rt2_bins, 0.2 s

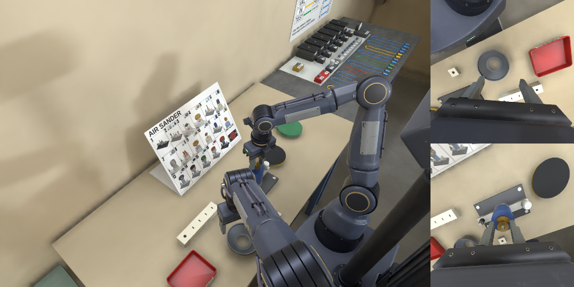R 405 -115 157, 0 -1 -100, -31 -95 0, 33. L 320 133 150, 0 0 -100, 48 88 0, 77. Base. Camera 89 508 969, 44 -54 -72, -77 -63 -1

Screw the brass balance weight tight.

0 128 128 128 127 130 219 225 128 128 128 128 128 128 76 128 128 128
